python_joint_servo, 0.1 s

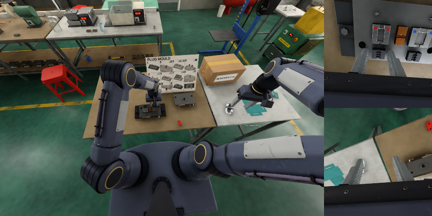R joints 18 -6 -12 109 -20 68 -9, 290 -428 318, 0 0 -100, 27 96 0, 58. L joints -28 65 -13 85 -10 39 31, 499 13 56, 0 0 -100, -1 100 0, 38. Torso joints 589. Base. Camera 40 -8 786, 50 -4 -86, -9 -100 0
right.servo_j([0.318, -0.107, -0.218, 1.899, -0.349, 1.184, -0.158])
right.gripper.move(0.058)
left.servo_j([-0.496, 1.137, -0.233, 1.482, -0.183, 0.675, 0.539])
left.gripper.move(0.038)
torso.move(0.589)
base.move(0.000, 0.000, 0.000)

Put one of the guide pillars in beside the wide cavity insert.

right.servo_j([0.318, -0.107, -0.218, 1.900, -0.349, 1.184, -0.158])
left.servo_j([-0.514, 1.061, -0.234, 1.500, -0.181, 0.735, 0.533])
